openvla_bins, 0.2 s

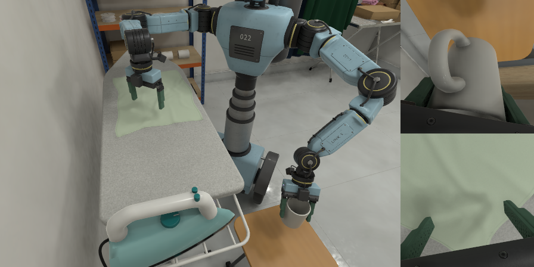R -189 -118 816, -1 76 65, 88 32 -35, 110. L 332 287 797, -10 98 20, 99 12 -12, 78. Camera 1379, 1 -76 -65

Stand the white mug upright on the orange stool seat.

128 128 128 128 128 128 255 132 156 152 128 128 128 158
